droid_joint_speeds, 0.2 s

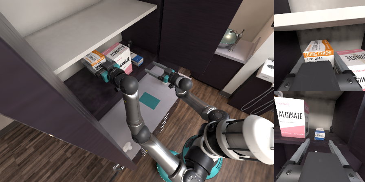R joints 68 23 -18 130 13 -102 28, 485 -166 726, 100 -1 0, -1 -100 0, 68. L joints 103 0 -16 64 6 -76 14, 616 97 901, 100 -5 0, -5 -100 -1, 69. Torso joints 561. Camera 171 285 1254, 41 -41 -82, -77 -64 -7

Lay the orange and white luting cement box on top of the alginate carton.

[0.00, 0.00, 0.00, -0.01, 0.00, 0.01, 0.00, 0.15, 0.25, -0.36, -0.17, -0.45, -0.26, 0.11, 0.26, 0.25, 0.000]
